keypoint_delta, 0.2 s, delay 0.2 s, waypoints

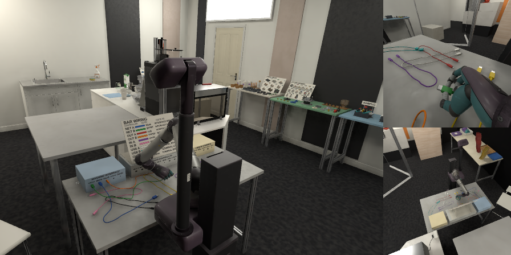R -120 865 1411, 28 79 55, 90 -1 -44, 5, tips 19 31 107, 19 57 110, 6 45 63, -10 42 56, -22 42 51. Base. Camera 901, 1 34 94, 100 -4 0

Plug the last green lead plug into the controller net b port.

R466494478428489516423488541t499505496i501490494m500499501r500501500l501500500 B500500500
